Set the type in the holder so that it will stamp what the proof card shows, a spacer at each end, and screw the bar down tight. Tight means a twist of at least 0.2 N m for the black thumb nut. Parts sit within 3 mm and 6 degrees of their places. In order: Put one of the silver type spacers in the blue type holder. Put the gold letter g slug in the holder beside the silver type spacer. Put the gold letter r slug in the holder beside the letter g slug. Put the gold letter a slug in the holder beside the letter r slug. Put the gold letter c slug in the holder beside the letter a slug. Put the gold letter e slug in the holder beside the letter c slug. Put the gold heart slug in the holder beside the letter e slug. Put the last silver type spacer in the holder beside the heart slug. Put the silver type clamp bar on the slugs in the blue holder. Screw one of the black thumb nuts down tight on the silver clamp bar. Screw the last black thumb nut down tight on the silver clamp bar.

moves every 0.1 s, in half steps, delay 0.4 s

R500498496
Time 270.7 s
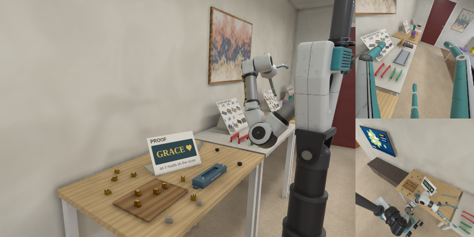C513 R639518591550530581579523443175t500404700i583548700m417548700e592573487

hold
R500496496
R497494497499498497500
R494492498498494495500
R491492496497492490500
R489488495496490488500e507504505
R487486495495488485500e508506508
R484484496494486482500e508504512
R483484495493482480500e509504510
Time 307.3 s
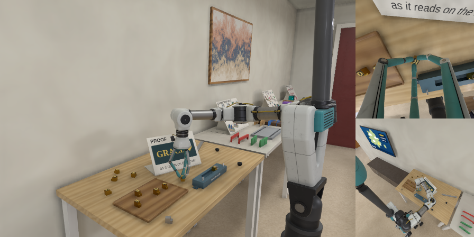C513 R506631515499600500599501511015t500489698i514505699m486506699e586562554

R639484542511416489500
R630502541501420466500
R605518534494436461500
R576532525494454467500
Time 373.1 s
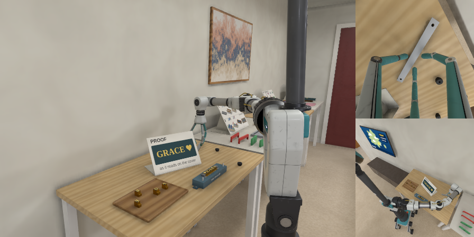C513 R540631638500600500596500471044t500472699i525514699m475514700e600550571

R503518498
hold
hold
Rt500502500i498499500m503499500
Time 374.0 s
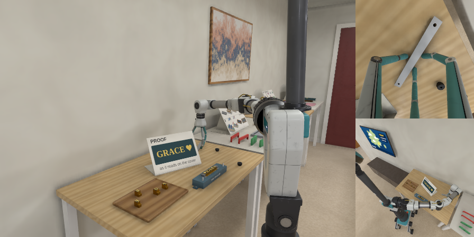C513 R540636639500600500596500471044t500472699i524514699m475514700e599552571

Rt500510497i491493496
Rt500511497m507493497
Ri496493499m504493498
Rt500509498m504492498
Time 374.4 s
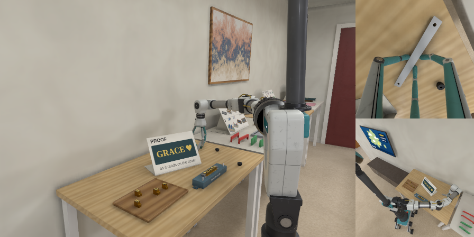C513 R540636639500600500596500471032t500477699i518511699m482511699e599552571

Ri497492499m503492498
hold
hold
Rt500510497i498492498m503491498
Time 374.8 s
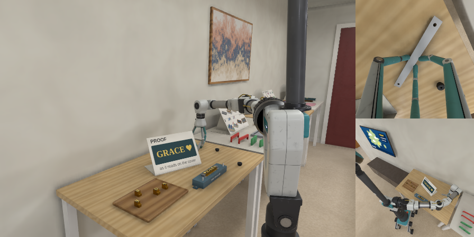C513 R540637639500600500596500471025t500478699i514510697m486510698e599552571

R500492497
R500470497i499492499m502491499
R502440493
R507410480503502500500i493495498m508495498
R516394461504504502500
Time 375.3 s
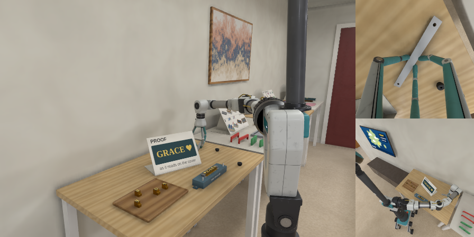C513 R540637639500600500596500471025t500477699i514510698m486510698e599552571

R528402434510506503500
R540424407511506504500i495493498m504493498
R547452385514508505500e629470469
R551474374514508505500t500510498i497493498m502492498e629476459
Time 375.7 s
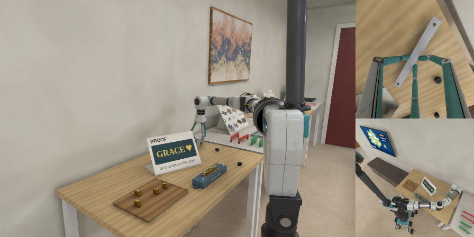C513 R541627638500600501596500471024t500477699i513510698m487510698e601550571

R552488369512510506500
R552496369509510506500
R553498370508512504500
R553498370505512504500i498492498
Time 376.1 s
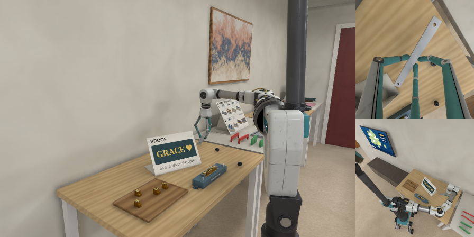C513 R547616624498600508594505467022t500477699i511510698m489510698e620543568

R551498372502512503500
R551498372497512502500e568488451
R547498372496512501500e561492454
R540496373494512502500e555496456
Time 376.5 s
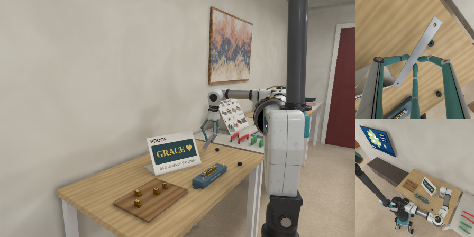C513 R555615603496599516592510462022t500477699i511509698m488509698e640539559

R529496371494512502500i499493498m501492498e541494464
R517496370491512502500e526494475
R500498370487512500500e502500496
R484498372482512496500e483504518
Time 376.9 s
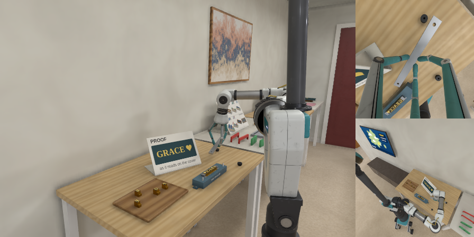C513 R563615582496598517589512456022t500477699i512509698m489509698e652536551

R467498375479512496500e456510538
R455496379481510494500e438512551
R446498381484510495500i500493499m501492498e423516560
R441500382489510496500e406518565
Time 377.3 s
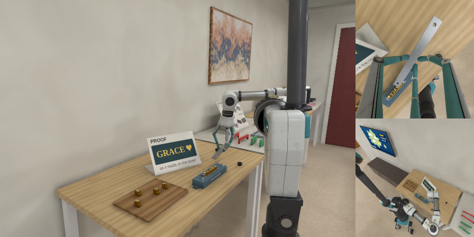C513 R566615560496599513586510449023t500476699i512509697m488508698e658535546

R441504382493508498500e391526564
R442510386496506498500
R453526408497506500500i501493499m500493499
R467540432
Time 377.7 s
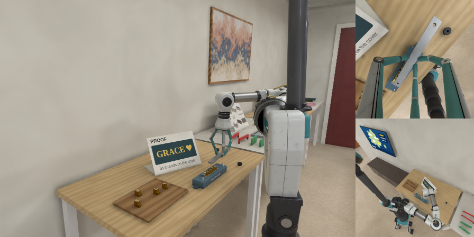C513 R558615540499600503582502443023t500476699i512509697m488508698e648537554

R484534462
R496518481i495496498m505496498
R500504493
hold
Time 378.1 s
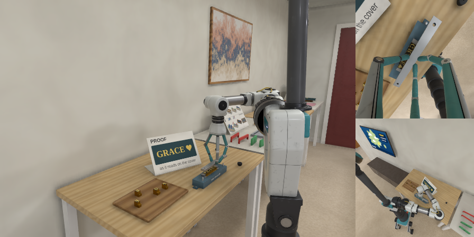C513 R549618522500600501580500440023t500476699i512508697m488508698e627542565

Ri496494498m504493498
hold
R500500497501500502500
R502504496504500505500
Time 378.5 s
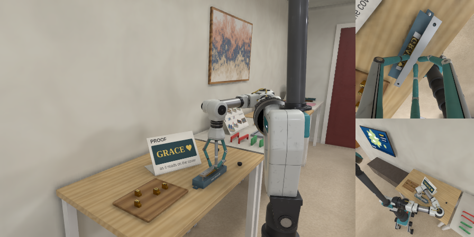C513 R548622519500600500580500439022t500477699i511510697m489510698e621544567

R504506495
R505506496505500504500m504494498
R503506498
R500506497
R500506497500500500500
R500508497
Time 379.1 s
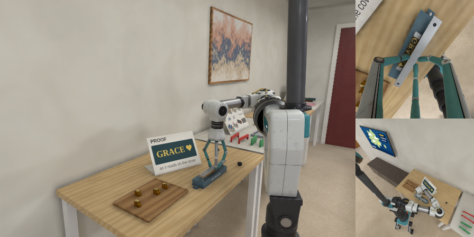C513 R548623519498600501580502439022t500477699i511510697m489510698e622543567

R500508497
hold
hold
hold
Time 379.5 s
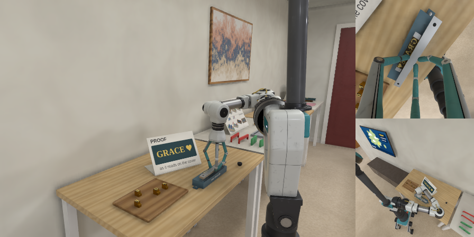C513 R548625519498600502580503439022t500477699i511510697m489510697e622543567

Rt500505499i498497499m502497499
R500496497t500501500i500500501m500500501
Rt500499500i501500500m499500500
R500494497t500498500i502500500m498500500
Rt500498500i503501500m497501500
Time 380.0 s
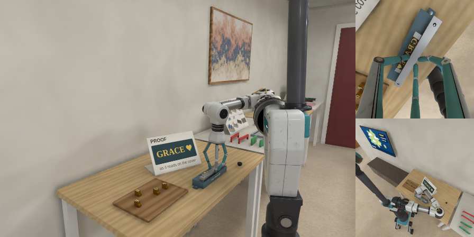C513 R548626519498600502579503439022t500477699i511510697m489510698e622544567

Rt500493500i510504501m489505501
R500492497t500495500i511504501m489504501
R500488497i509503501m491503501
R500478497m496501501
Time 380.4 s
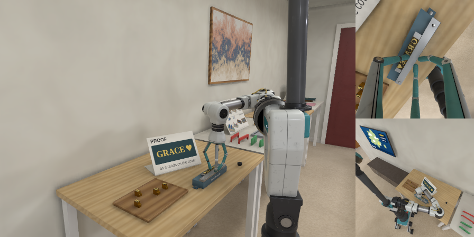C513 R548626519498600502579503439025t500476699i513510698m488510698e622544567

R502472496
R502476496m499500500
hold
Ri501500501
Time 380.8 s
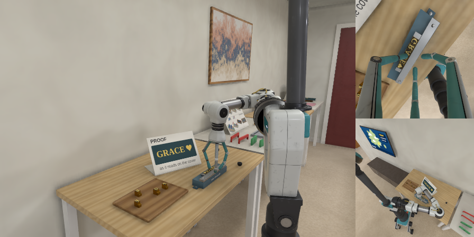C513 R548624519498600502579503439044t500470699i524515699m476515699e622543567

hold
hold
R506478521500492500500t500505500i496497500m503497500
R510462547502482499500t500504499i494496498m505496499
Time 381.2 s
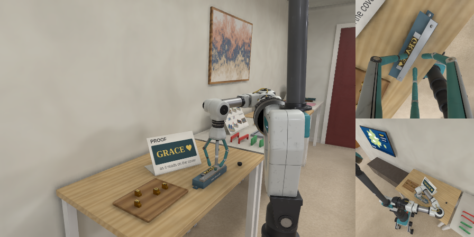C513 R548621519498600502579503439046t500470699i525515699m475515699e622543567

R519458586503470500500t500501500i498499500m501499500
R527470612510456503500t500502500i498499500m502499500e607476450
R530482630522446506500t500506499i493496499m506497499e611476442
R533492635536438508500t500501500i499499500m501500500e608480437
R533494635544432505500i502501501e596480438
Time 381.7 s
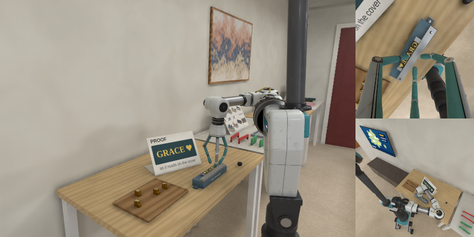C513 R549618524498600502583503444037t500474699i521512699m478512699e626542566

R535498636545428496500e582480443
R531498639536424488500e558480454
R531498642527422480500i501501500e539480466
R529496643521422474500e522480479
